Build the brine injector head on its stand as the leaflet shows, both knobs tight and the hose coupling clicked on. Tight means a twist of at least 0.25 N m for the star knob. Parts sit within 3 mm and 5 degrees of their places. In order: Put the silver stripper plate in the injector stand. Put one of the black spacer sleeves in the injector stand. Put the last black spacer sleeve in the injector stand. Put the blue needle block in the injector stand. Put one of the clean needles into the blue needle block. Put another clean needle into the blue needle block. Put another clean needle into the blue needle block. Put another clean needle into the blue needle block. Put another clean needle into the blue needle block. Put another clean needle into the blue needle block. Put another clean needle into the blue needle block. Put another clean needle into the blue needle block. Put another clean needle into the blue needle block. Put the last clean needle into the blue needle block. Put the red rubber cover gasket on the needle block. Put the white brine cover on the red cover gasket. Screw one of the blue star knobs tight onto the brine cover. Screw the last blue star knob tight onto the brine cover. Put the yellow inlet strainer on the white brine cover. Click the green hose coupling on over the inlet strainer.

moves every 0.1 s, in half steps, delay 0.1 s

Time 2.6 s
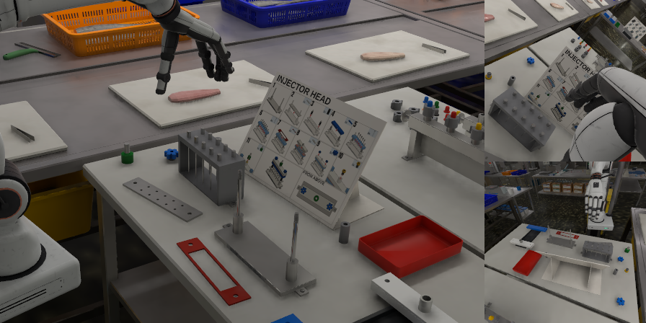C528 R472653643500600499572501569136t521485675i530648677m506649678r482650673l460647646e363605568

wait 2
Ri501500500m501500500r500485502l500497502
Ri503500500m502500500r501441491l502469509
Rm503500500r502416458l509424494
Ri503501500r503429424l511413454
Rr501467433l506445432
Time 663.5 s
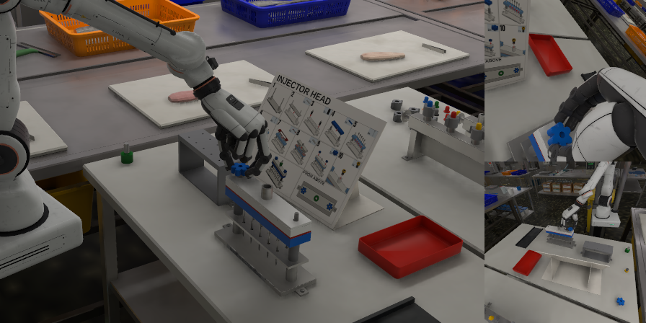C528 R505692611499600501591501459032t522537677i534590678m509590678r486561580l469559572e383585592

R497500499499536503500
R497500499499536503500
R497500499498536501500
R498500501498536501500
R497500499499536503500
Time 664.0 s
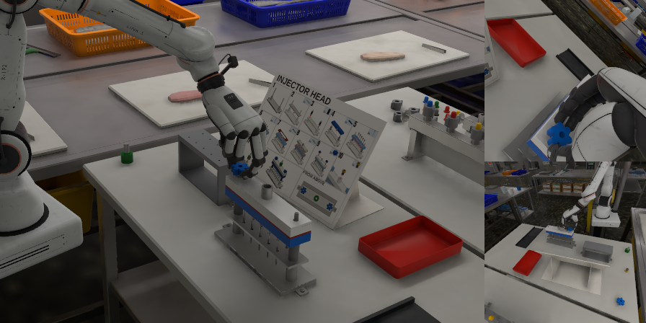C528 R505692611500600501572501430032t523537677i534590678m509590678r486561580l469559572e390586595

R497500499501536502500
R496500500501536502500
R496500500499536503500
R497500499498536501500t500516497
R497500499500536500500
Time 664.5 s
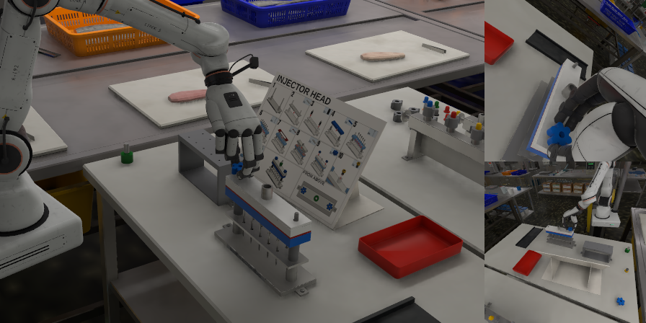C528 R505692611499600501543501410032t523537677i534590678m509590678r486561580l469559572e398589600

R497500499501536502500
R497500499501536502500
R497500499501534502500
R497500499500536500500
R497500499498536501500
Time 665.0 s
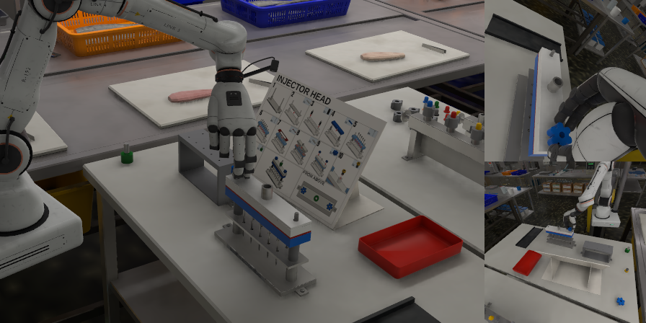C528 R505692611500600501510501401032t522537677i534590678m509590678r486561580l469559572e407592604

R497500499499536503500
R497500499501536502500
R497500497500536500500
R497500497500538500500
R497500499501536502500
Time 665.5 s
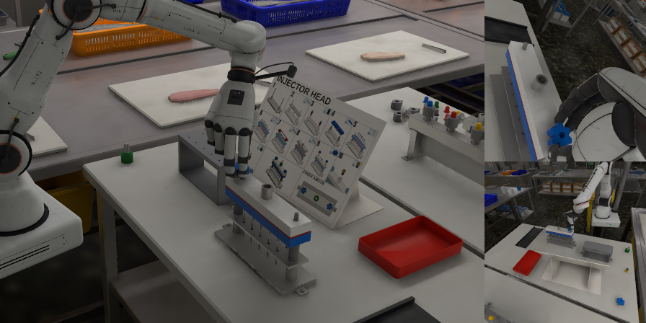C528 R505692611500600501475501403032t522537677i534590678m509590678r486561580l469559572e417597607

R497500499501536502500
R497500499500536500500
R497500499500536500500
R497500499500534500500
R497500499500528500500
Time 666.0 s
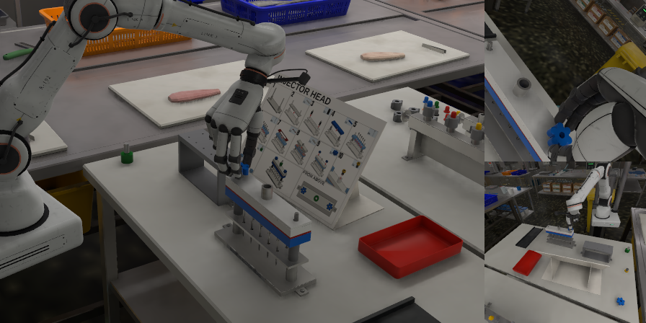C528 R506692611500600501443501418032t522537677i534590678m509590678r486561580l469559572e425603607

R497500497501520502500
R497500499501510502500
hold
hold
Rt501510498i499495499m500495499
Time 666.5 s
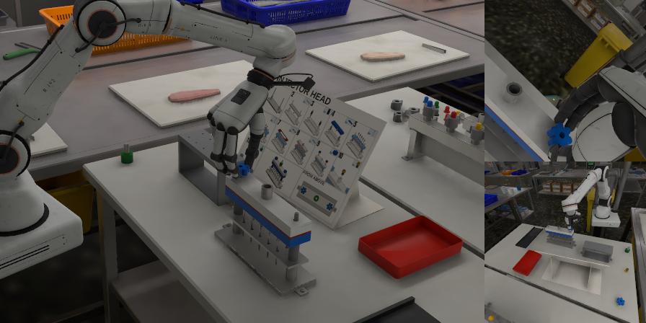C528 R506692611500600501430501428033t521536677i534590678m509590679r486561580l469559572e428605607

Rt500502500i500499500m500499500
Rt500499500i500501500m500501500
Rt500499500i500501500m500502500
Rt500498500i500502500
Rt500498500i500503500m500503500
Rt500494499i500509499m500509499r500498503l501498503
Rt500490499i500513499m500514499r500497505l500498504
Rt500493500i500511500r500497510l501497508
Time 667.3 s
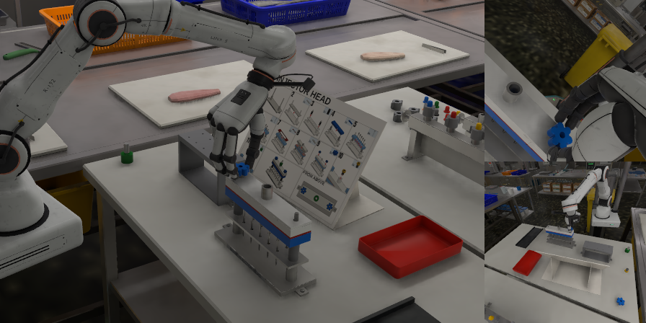C528 R506692611500600501430501428041t521532677i534595678m509595678r486561580l469559572e429605607

Rt500498500m500506500l501499507
Rr500500505l501499504
Rr500500503l500500502
Rr500500503l500500503
hold
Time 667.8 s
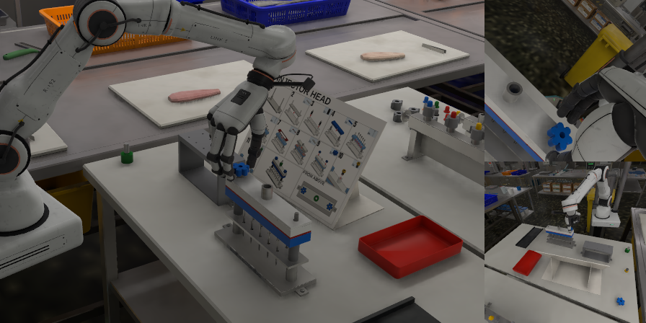C528 R506692611500600501430501428058t521527677i534606678m509606678r486558591l469556581e429605607

Rr500499502
Rl501500502
hold
R499498498500498500500
R499498498500492500500
R499500498500484500500
R499498498501474497500
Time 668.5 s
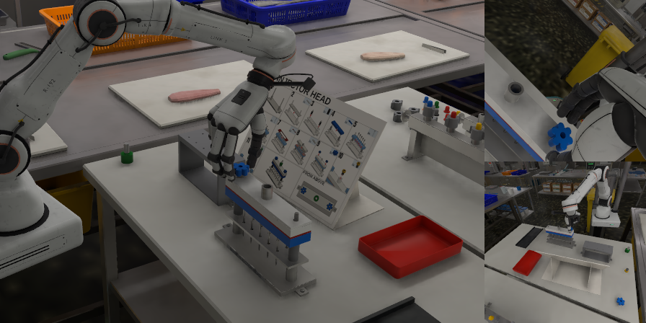C528 R506692611499600501432500426058t521527677i534606678m509606678r486557594l470556585e428605607

R497498499501466497500
R498496501500462500500
R500498500498464501500
R500498500499464498500
R497498499499464498500
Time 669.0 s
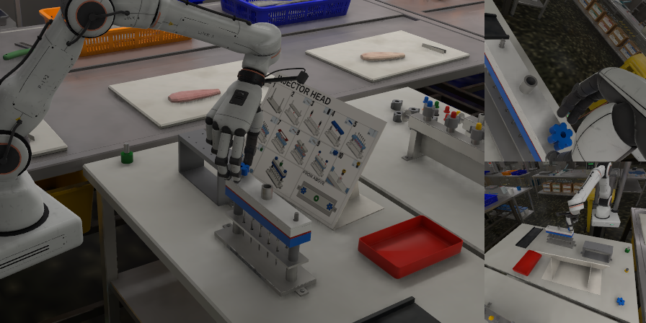C528 R506693611499600501458501409058t521527677i534606678m509606678r486557594l470556585e422601607

R497496499500464500500
R500498500500464500500
R500498500499464498500
R497498499499464498500
R497496499499464498500
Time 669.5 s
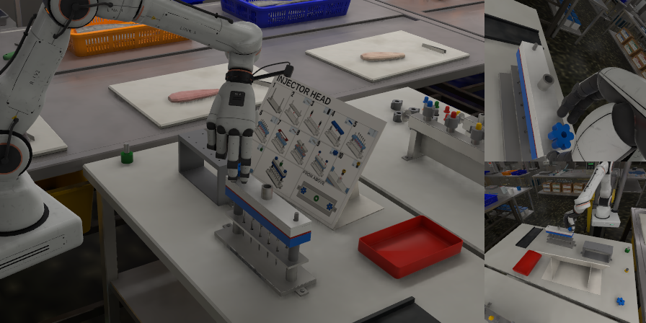C528 R506693611499600501492501400058t521527677i534606678m509606678r486557594l470556585e413595606

R497496499500464500500
R497496499500464500500
R497496499501464497500
R498498501501464497500
R497498499500464500500
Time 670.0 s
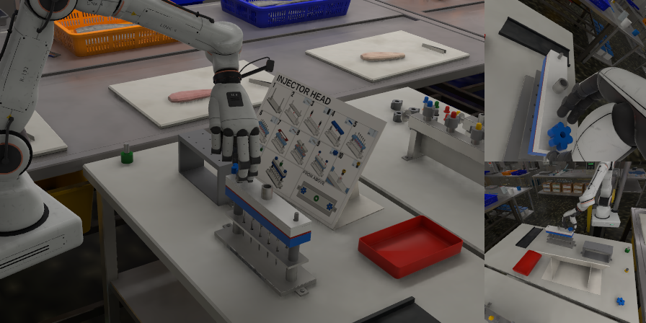C528 R506692611499600501527501404058t521527677i534606678m509606678r486557594l470556585e404591602

R499498498500464500500
R499496498501464497500
R497496499501464497500
R497498499499464498500
R499498498500466500500
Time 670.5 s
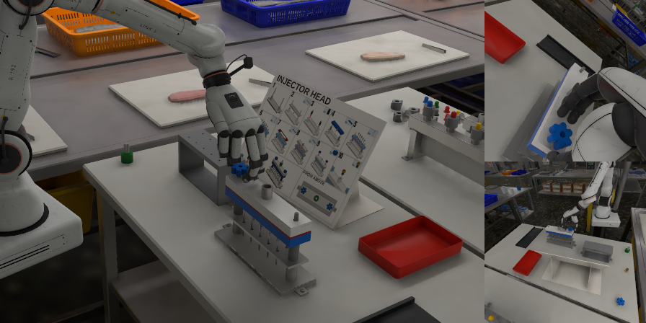C528 R505692611498600500559501419058t521527677i534606678m509606678r486557594l470556585e394587598

R500498500502464499500
R499498498501464497500
R497498499501464497500
R497498499502464499500
R497498499500464500500
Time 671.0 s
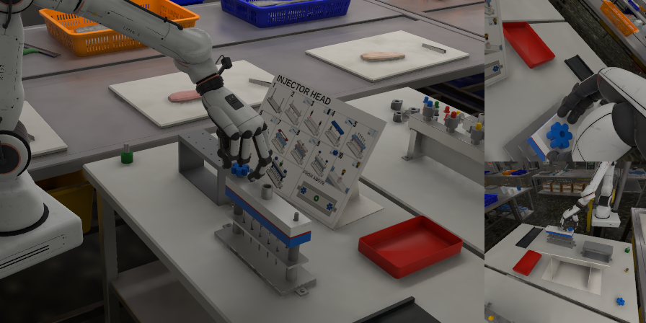C528 R505692611499600500583501445058t521527677i534606678m509606678r486557594l470556585e387586594

R500498500500464500500
R500498500502464499500
R499498498502466499500
R497500499502464499500
R498500501502464499500
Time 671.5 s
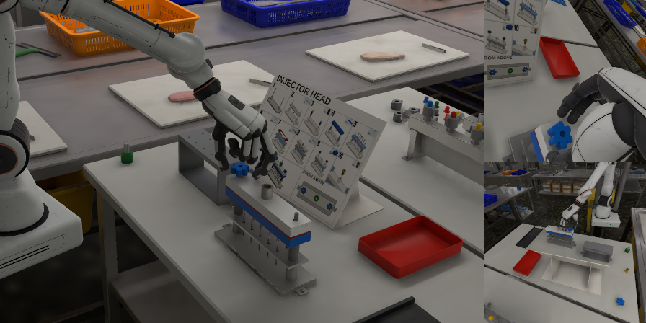C528 R505692611498600499597502477058t521527677i534606678m509606678r486557594l470556585e382585591

R499496498502466499500
R499498498502466499500
R500498500502466499500
R498500501502468499500
R498500501502468499500
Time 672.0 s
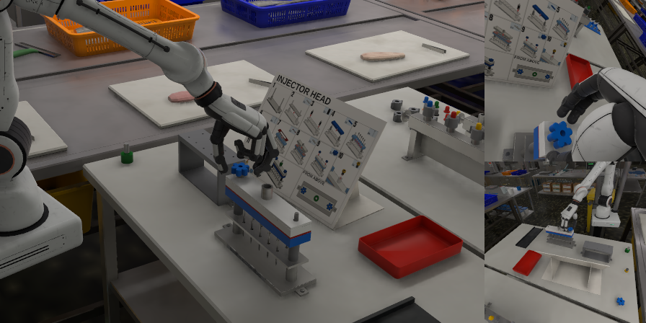C528 R505692611499600498599501511058t521527677i534606678m509606678r486557594l470556585e380585590

R498500501503466501500
R498498501503464501500
R500498500503464501500
R498498501503464501500
R499498503503464501500
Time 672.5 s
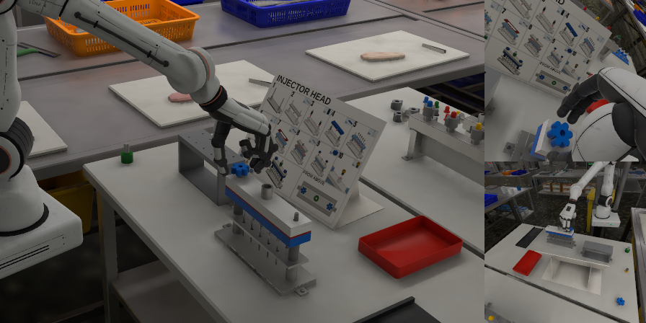C528 R505692610500600498590501543058t521527677i534606678m509606678r486557594l470556585e384585590

R498498501503464501500
R498500501503464501500
R498500501503464501500
R498500501501464502500
R498500501501464502500
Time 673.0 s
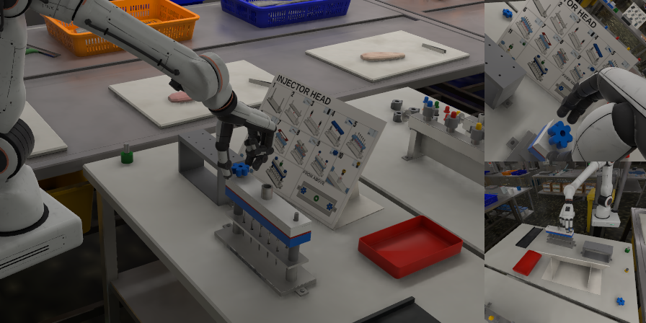C528 R505692610500600498570501571058t521527677i534606678m509606678r486557594l470556585e391586589

R498500501501462502500
R497500499501464502500
R497500499501464502500
R498500501501464502500
R498500501501464502500
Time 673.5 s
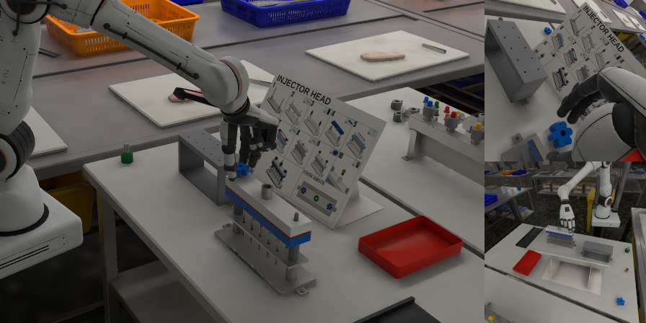C528 R505692610501600498541501591058t521527677i534606678m509606678r486557594l470556585e401589587

R498498501501464502500
R498498501501464502500
R498500501501464504500
R498500501501464504500
R499498503499464503500
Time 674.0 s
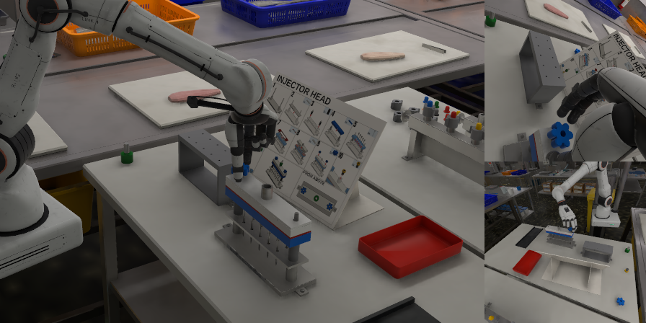C528 R506692610502600499507501600058t521527677i534606678m509606678r486557594l470556585e411593586

R497498503499464503500
R496500501499464503500
R497500499499472503500
R498500501501482502500
R496498501501492502500
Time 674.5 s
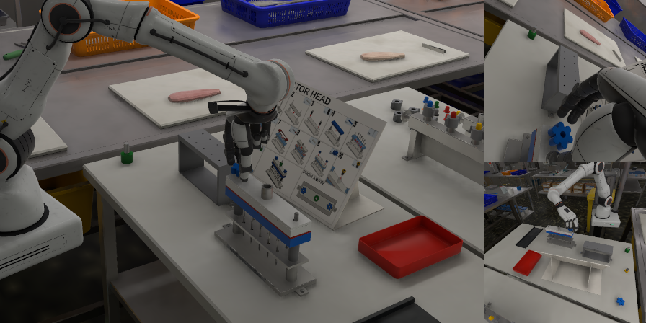C528 R506692610502600499475501597058t521527677i534606678m509606678r486557594l470556585e420597587

hold
R498498501
hold
hold
hold
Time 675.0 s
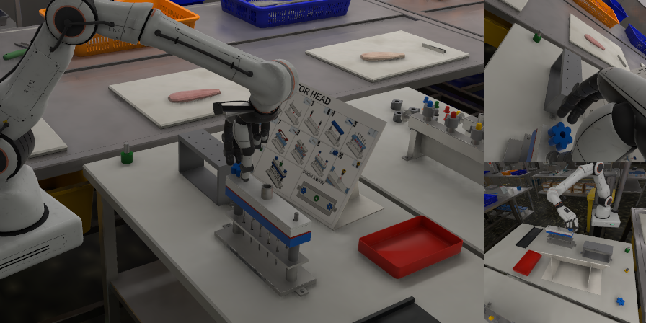C528 R506692611501600499471501596058t521527677i534606678m509606678r486557594l470556585e421598587

hold
R496500501500502500500t500503500i500497500m500497500
Rt500505500i500494500m500495500
R496498501499502498500t500505500m500495500
Rt500504500i500494500m500495500
R498498501500500500500t500504500i500494500m500495500
Rt500504500i500494500m500495500
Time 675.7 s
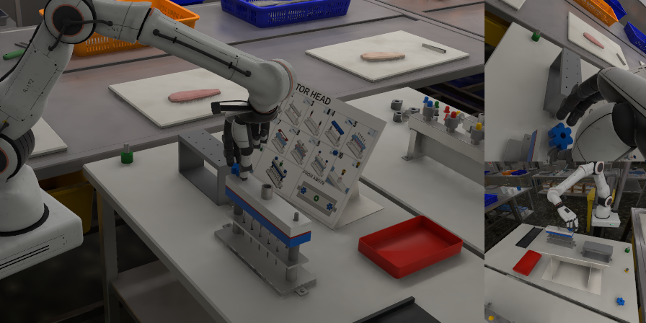C528 R506692611501600499473501596047t521532677i534600678m509601678r486557594l470556585e420598587

Rt500504500i500494500m500495500
Rt500504500i500494500m500495500
Rt500499500i500494500m500495500
Ri500497500m500495500
Ri500499500m500495500
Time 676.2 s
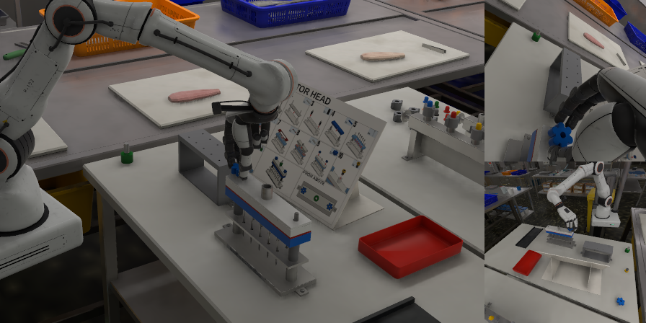C528 R506692611501600499472501596036t521535677i534591679m509593678r486557594l470556585e421598587

Rt500503499i500497499m500500499
Rt501509499i499494499m500498499r500500498l500500498
Rt501514498i499492498m500495498r500500496l500500496
Rt501514498m499494498r500500496l501500496
Rt501515497i499490497m499492497r500500496l501501496
R497498499500506500500r500500496l501501496
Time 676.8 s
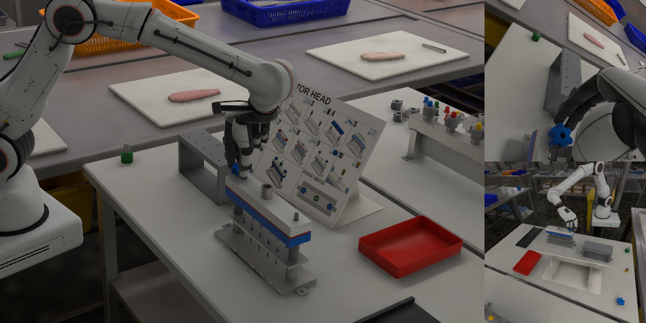C528 R506692611501600499472501596033t521536677i534590679m509591678r486557590l470556582e421598587

R497498499500514500500i498490497r500500496
R499498498500524500500t502515496r500501496l500501497
R500498500499532498500t502516496i498490497r500501496l500501497
R499498498499536498500r500501496l500501497
R497498499501538497500r500501496l500501497
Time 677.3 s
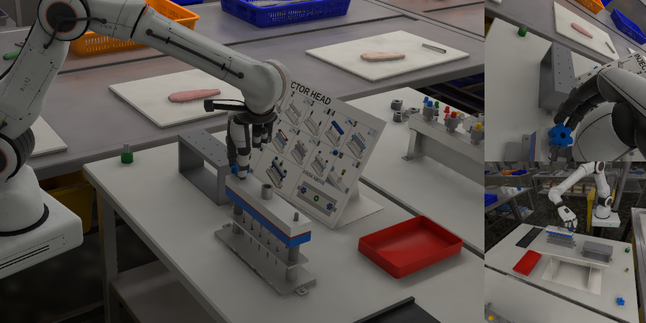C528 R506692611500600499489501599032t521536677i534589679m509590678r486557584l470558576e417595587

R499498498501538497500
R499498498499538498500r499502498l500501498
R499498498499536498500
R499498498499536498500
R499500498499536498500r499502499
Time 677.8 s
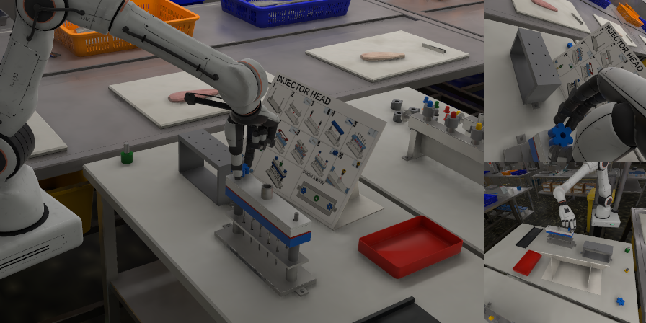C528 R506692611500600499524501597032t521536676i534589678m508590678r486559580l469559573e407591587

R497500499499536498500
R497498499499536498500
R499498496499538498500
R499498496499536498500
R499498496499536498500
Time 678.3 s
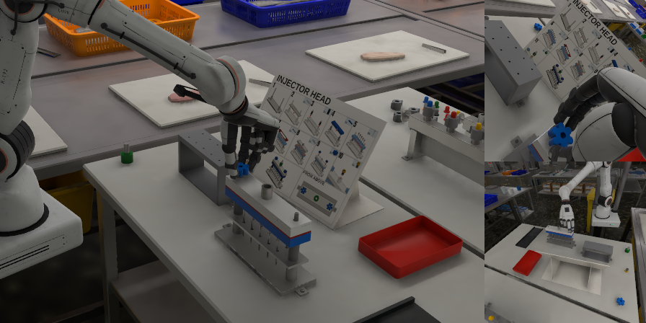C528 R506693611499600499556501583032t521537676i534589678m508590678r485561580l469559572e397588588

R499498496499538498500
R497498497499538498500
R497498497497536499500
R497498497497536499500
R497498499499536498500
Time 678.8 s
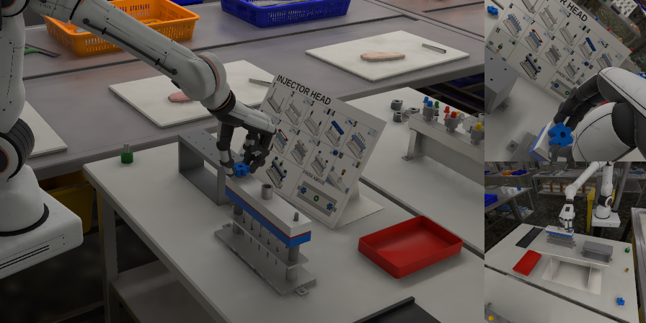C528 R506693611499600499581501558032t521537676i534590679m508590678r485561580l469559572e388586589

R497498499499536498500
R497498497498536501500
R497498497498536501500
R497498497498534501500
R497498497497534499500t502515497i498488497
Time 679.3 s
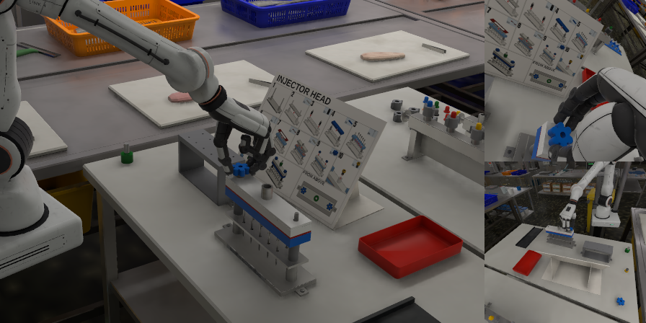C528 R506693611499600500596501527032t521537676i534590679m508590678r485561580l469559572e382585590

R497498497497534499500
R497498497498534501500
R497500497498534501500
R497500497498536501500
R497498497498538501500
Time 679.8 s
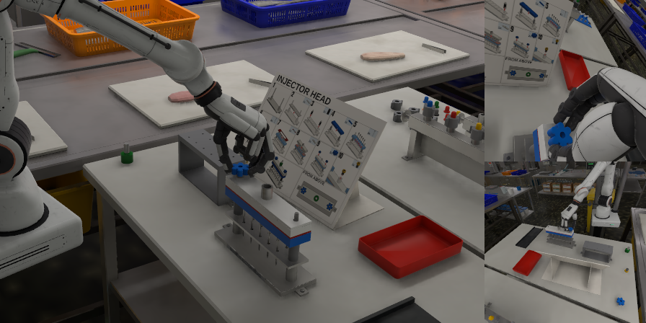C528 R506692611499600500600501495032t521537677i534589679m508590678r485561580l469559572e380585590

R497498497498536501500
R497498497498536501500
R497498497496538501500
R497498497496538501500
R497498497498536501500
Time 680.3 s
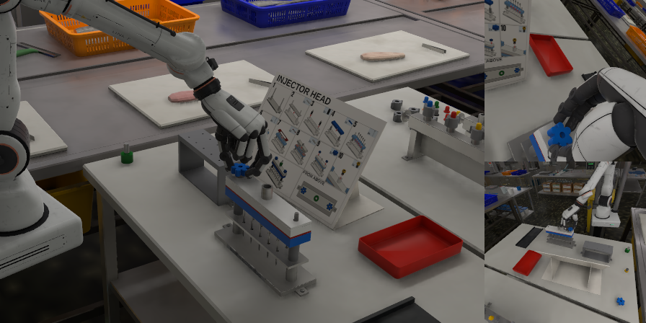C528 R506692611499600500592501460032t522537677i535589679m508590678r485561580l469559572e383585592

R497498497501536502500
R497498497499536503500m500494498
R497498497498536501500
R497498499498536501500
R497498497501536502500
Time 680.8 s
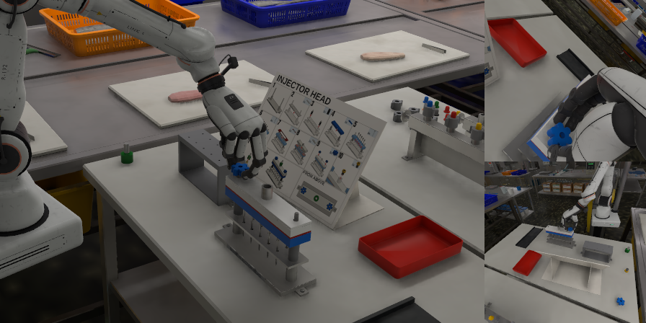C528 R506692611499600500572501431032t522537677i535589679m509590678r485561580l469559572e390586595

R497498499501536502500
R497498499499534503500
R497498499498534501500
R497498499500536500500
R497498499501536502500
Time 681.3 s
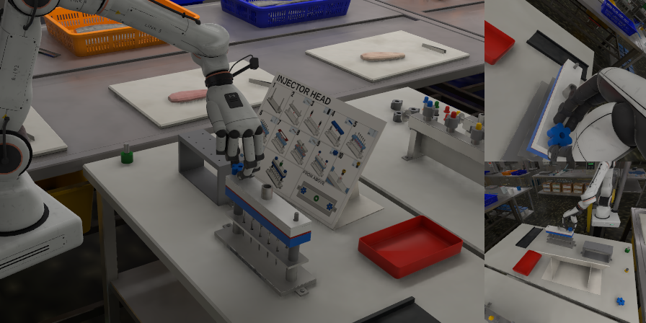C528 R506692611500600501544501410032t521536677i534589679m509590678r485561580l469559572e398589600

R497498499501536502500
R497498499501536502500
R497498499498536501500
R497498499498536501500
R497500499501536502500
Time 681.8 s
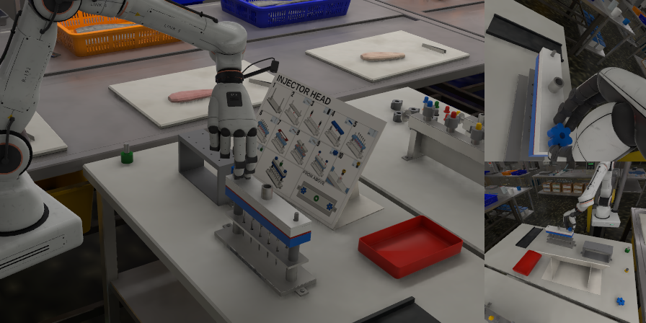C528 R506692611500600501511501401032t521536677i534589679m509590678r485561580l469559572e408592604

R497498499503536501500
R497498499500536500500
R497500499500536500500
R497500499501536502500
R497498499501536502500
